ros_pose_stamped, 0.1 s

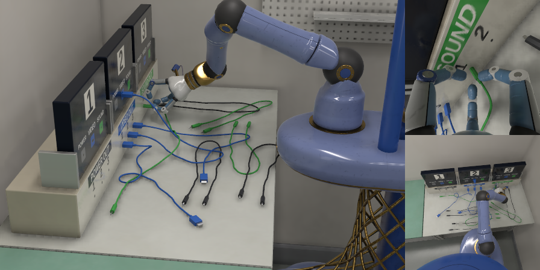R 650 -232 853, 85 2 -52, -52 -2 -85, 24, tips 0 -20 132, 17 10 131, -17 10 131. Base. Camera 262 1689 1645, 10 -90 -42, -99 -11 1
pose: {position: {x: 0.6502, y: -0.2316, z: 0.8529}, orientation: {x: -0.628, y: 0.606, z: -0.343, w: 0.347}}
gripper: {position: 0.0243}
thumb: {thumb_x: 0.0000, thumb_y: -0.0205, thumb_z: 0.1319}
index: {index_x: 0.0172, index_y: 0.0100, index_z: 0.1310}
middle: {middle_x: -0.0173, middle_y: 0.0101, middle_z: 0.1312}
base: {forward: 0.0000, left: 0.0000, turn_left: 0.000}

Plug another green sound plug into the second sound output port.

pose: {position: {x: 0.6244, y: -0.2381, z: 0.8721}, orientation: {x: -0.635, y: 0.629, z: -0.315, w: 0.321}}
gripper: {position: 0.0000}
thumb: {thumb_x: 0.0000, thumb_y: -0.0143, thumb_z: 0.1283}
index: {index_x: 0.0094, index_y: 0.0053, index_z: 0.1263}
middle: {middle_x: -0.0095, middle_y: 0.0053, middle_z: 0.1264}
base: {forward: -0.0002, left: 0.0000, turn_left: 0.000}
